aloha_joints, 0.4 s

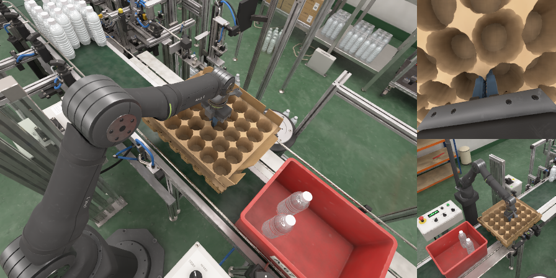R joints -2 47 64 0 69 2, 670 27 133, 0 0 -100, 1 -100 0, 4. Camera 243 -265 846, 43 30 -85, 69 -72 9
[-0.041, 0.823, 1.113, 0.003, 1.205, 0.033, 0.04]

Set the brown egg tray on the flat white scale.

[0.034, 0.874, 1.139, -0.001, 1.128, -0.038, 0.00]
